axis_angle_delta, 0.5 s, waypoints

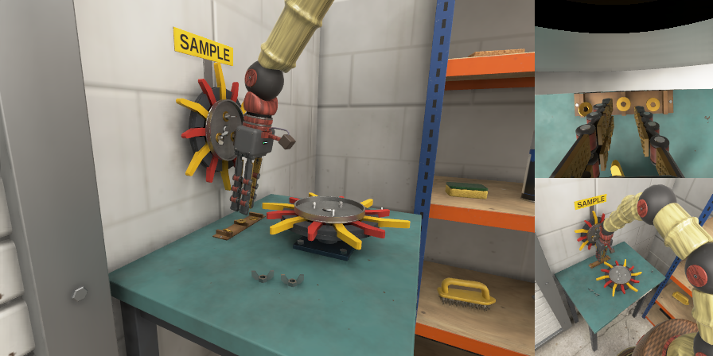R 738 -210 63, 19 -1 -98, -9 -100 0, 30. Base. Camera 431 372 260, 39 -90 -21, -92 -39 0

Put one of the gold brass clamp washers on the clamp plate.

position: 0.8 -0.1 -3.5; rotation: -0.33 -0.94 -0.06 1.0
base: 0.0 0.0 0.0
